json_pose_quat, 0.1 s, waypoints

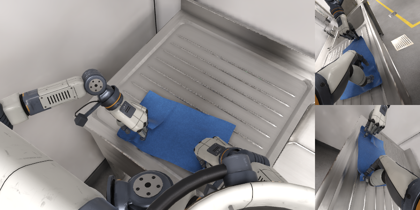R 212 -337 20, -1 -1 -100, 85 53 -1, 0, tips 15 38 125, 17 51 126, 6 45 63, -10 43 56, -22 42 50. L 339 -147 23, 0 0 -100, 56 83 0, 21, tips 15 -22 124, 16 -72 125, 6 -44 74, -10 -40 66, -22 -39 60. Camera -58 -207 846, 51 -2 -86, -13 -99 -5
{"right": {"position": [0.212, -0.337, 0.020], "rotation": [0.002, -0.483, -0.875, 0.006], "gripper": 0.000, "thumb": [0.015, 0.038, 0.125], "index": [0.017, 0.051, 0.126], "middle": [0.006, 0.045, 0.063], "ring": [-0.010, 0.043, 0.056], "little": [-0.022, 0.042, 0.050]}, "left": {"position": [0.339, -0.147, 0.023], "rotation": [0.000, -0.295, -0.956, 0.002], "gripper": 0.021, "thumb": [0.015, -0.022, 0.124], "index": [0.016, -0.072, 0.125], "middle": [0.006, -0.044, 0.074], "ring": [-0.010, -0.040, 0.066], "little": [-0.022, -0.039, 0.060]}}

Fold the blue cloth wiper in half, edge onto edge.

{"right": {"position": [0.213, -0.338, 0.020], "thumb": [0.016, 0.052, 0.120], "index": [0.019, 0.037, 0.120], "little": [-0.021, 0.041, 0.051]}, "left": {"position": [0.340, -0.146, 0.016], "rotation": [0.005, -0.294, -0.956, 0.002], "ring": [-0.010, -0.040, 0.065], "little": [-0.021, -0.039, 0.059]}}
